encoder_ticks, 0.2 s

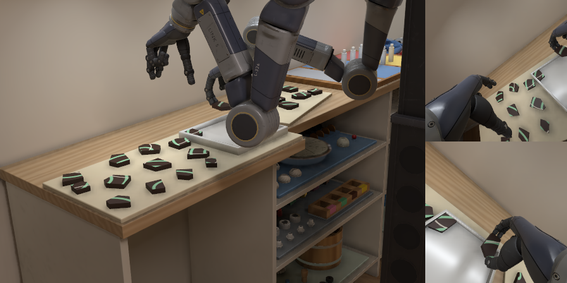R joints -4 19 -25 94 -8 -78 26, 508 -46 86, 0 0 -100, 100 7 0, 52, tips 15 10 125, 24 78 125, 6 77 125, -10 43 57, -21 41 52. L joints 26 21 -13 132 13 -115 -3, 397 248 233, 0 0 -100, -100 0 0, 96, tips 15 12 123, 23 -106 124, 6 -106 125, -10 -40 66, -21 -39 60. Torso joints 695. Base. Camera -543 1140 532, 64 -69 -34, -74 -67 -4
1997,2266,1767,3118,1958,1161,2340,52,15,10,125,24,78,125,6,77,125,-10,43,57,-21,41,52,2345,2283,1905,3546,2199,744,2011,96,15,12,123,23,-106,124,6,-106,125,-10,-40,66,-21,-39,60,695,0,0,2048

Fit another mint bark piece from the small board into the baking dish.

1930,2294,1744,3072,1929,1159,2429,38,16,17,124,23,74,126,6,74,125,-10,43,57,-21,41,52,2345,2282,1905,3546,2200,744,2011,96,15,12,123,23,-106,124,6,-106,125,-10,-40,67,-20,-39,60,695,0,0,2048
